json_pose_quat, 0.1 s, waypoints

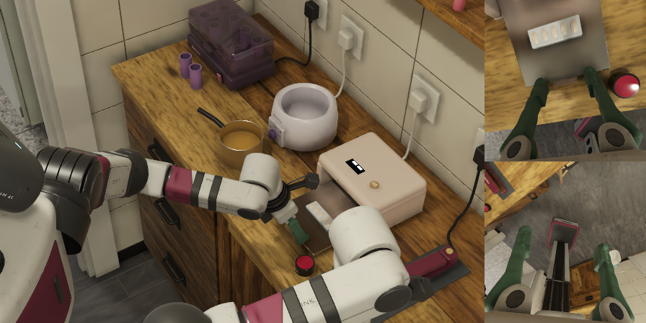R 510 92 372, 0 0 -100, 0 -100 0, 100. L 350 561 34, 26 26 -93, 71 -70 0, 60. Camera 521 -516 1305, -17 69 -71, 97 24 -1
{"right": {"position": [0.510, 0.092, 0.372], "rotation": [0.000, -1.000, 0.000, 0.000], "gripper": 0.100}, "left": {"position": [0.350, 0.561, 0.034], "rotation": [0.072, -0.906, -0.379, -0.175], "gripper": 0.060}}

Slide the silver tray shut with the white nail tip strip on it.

{"right": {"position": [0.510, 0.093, 0.372]}, "left": {"position": [0.350, 0.561, 0.033], "rotation": [0.071, -0.906, -0.379, -0.174], "gripper": 0.030}}
